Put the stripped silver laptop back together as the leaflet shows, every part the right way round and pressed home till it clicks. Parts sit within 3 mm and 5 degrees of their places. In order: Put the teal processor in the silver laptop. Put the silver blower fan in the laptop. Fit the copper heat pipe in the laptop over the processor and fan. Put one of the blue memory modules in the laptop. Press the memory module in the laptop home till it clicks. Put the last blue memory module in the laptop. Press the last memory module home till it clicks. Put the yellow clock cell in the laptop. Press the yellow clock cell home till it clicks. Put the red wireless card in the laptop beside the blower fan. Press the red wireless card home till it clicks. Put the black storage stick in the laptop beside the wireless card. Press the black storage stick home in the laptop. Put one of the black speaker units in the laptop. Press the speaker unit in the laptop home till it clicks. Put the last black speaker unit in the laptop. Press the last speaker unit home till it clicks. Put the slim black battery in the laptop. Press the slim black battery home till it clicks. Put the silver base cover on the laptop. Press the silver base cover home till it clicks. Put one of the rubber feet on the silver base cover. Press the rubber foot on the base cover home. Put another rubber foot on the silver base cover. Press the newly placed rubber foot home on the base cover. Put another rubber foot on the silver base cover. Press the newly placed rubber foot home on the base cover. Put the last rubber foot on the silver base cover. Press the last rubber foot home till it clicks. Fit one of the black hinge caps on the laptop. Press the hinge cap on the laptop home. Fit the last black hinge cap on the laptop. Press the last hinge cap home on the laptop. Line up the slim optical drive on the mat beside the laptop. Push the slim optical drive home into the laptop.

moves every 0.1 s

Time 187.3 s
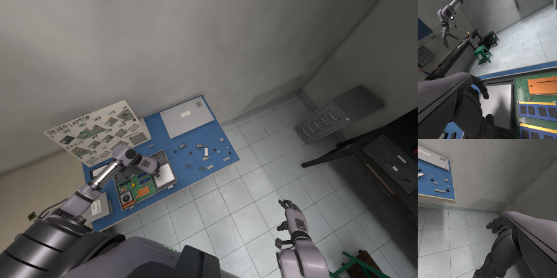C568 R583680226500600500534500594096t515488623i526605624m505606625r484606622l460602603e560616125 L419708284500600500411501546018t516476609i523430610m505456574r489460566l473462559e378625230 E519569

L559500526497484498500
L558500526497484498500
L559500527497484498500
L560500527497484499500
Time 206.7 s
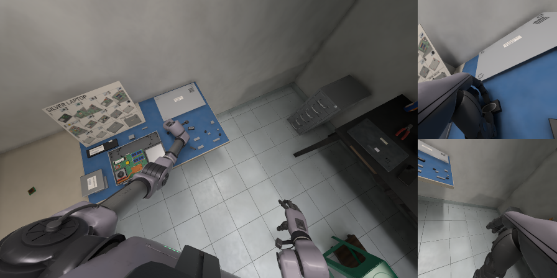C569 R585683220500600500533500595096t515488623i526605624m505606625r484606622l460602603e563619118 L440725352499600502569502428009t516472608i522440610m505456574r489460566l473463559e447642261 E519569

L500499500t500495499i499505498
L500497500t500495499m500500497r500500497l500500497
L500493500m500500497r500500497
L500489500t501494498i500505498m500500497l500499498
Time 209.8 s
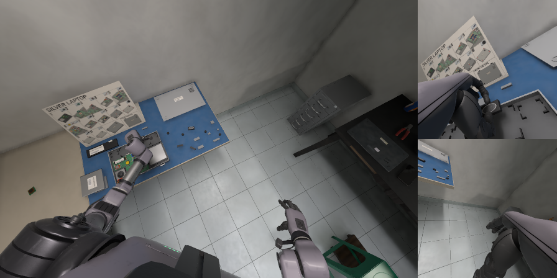C569 R585683220500600500532500595096t515488623i526605624m505606625r484606622l460602603e563619118 L390711328490599514566517426009t515472609i522441610m505455563r488457556l472460551e403645224 E519569

L443500471504501503500
L443501470504501503500
L443501470504501503500
L444501471504502503500
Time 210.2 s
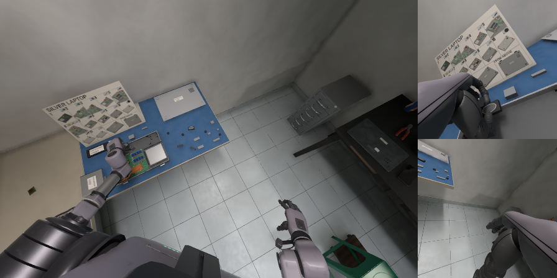C569 R585683220500600500532500595096t515488623i526605624m505606625r484606622l460602603e563619118 L363711315486597521563525427009t515472609i522441610m505455563r488457556l472460551e385633216 E519569

L447501473503502503500
L451504475503501502500
L465511483503500501500
L480516490502500501500
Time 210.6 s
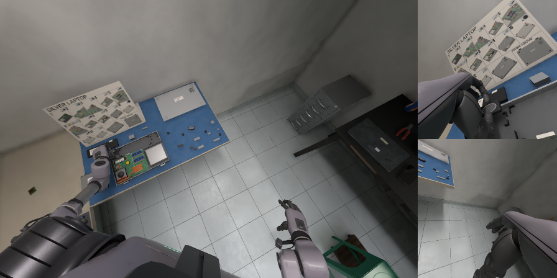C569 R585683220500600500532500595096t515488623i526605624m505606625r484606622l460602603e563619118 L345714306484595525561530427009t515472609i522441610m505455563r488457556l472460551e376625214 E519569

L493513495
hold
hold
L500500501
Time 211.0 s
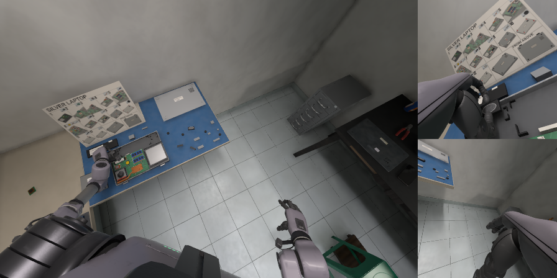C569 R585683220500600500533500595096t515488623i526605624m505606625r484606622l460602603e563619118 L344716305483595525561530427009t515472609i522441610m505455563r488457556l472460551e377626215 E519569

hold
hold
L501506500498500500500
L502511500497500500500
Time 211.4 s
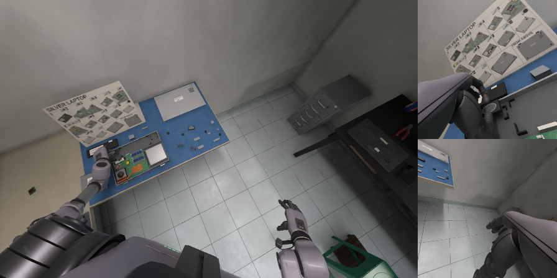C569 R585683220500600500533500595096t515488623i526605624m505606625r484606622l460602603e563619118 L344717305483596524561529426009t515472609i522441610m505455563r488457556l472460551e377627215 E519569

L502512500
L501509500499500500500
L500505499
L501503499
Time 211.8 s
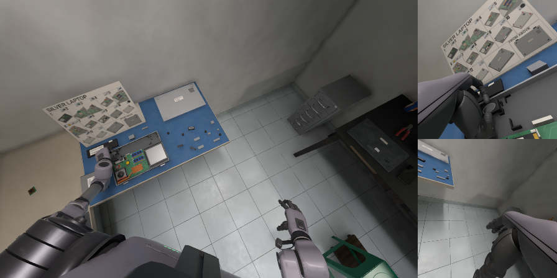C569 R585683220500600500533500595096t515488623i526605624m505606625r484606622l460602603e563619118 L345721306483596522561528426008t515471608i522441610m505455563r488457556l472460551e380629217 E519569

L501503498
L502503498
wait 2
Lt501496499i500505498
Lt500501500i500501500
